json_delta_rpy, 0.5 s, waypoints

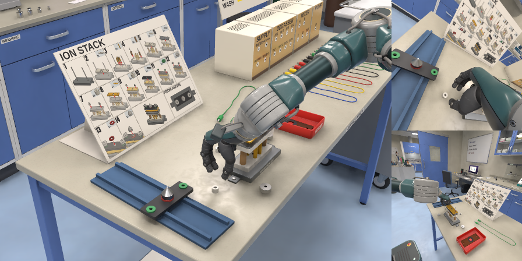R 482 -234 57, 1 0 -100, 91 -42 1, 26, tips 15 26 124, 24 67 125, 6 68 125, -10 40 66, -22 39 59. Base. Camera 167 528 636, 38 -78 -50, -90 -44 0

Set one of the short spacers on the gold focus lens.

{"arm": {"position": {"x": 3.6, "y": 8.1, "z": -39.8}, "rotation": {"roll": 0.3, "pitch": 0.4, "yaw": 0.0}, "thumb": {"thumb_x": 0.1, "thumb_y": -0.1, "thumb_z": 0.0}, "index": {"index_x": 0.0, "index_y": -0.1, "index_z": 0.0}, "middle": {"middle_x": 0.0, "middle_y": 0.1, "middle_z": 0.0}, "ring": {"ring_x": -0.7, "ring_y": 0.0, "ring_z": -0.4}, "little": {"little_x": 0.2, "little_y": 0.0, "little_z": 0.1}}}
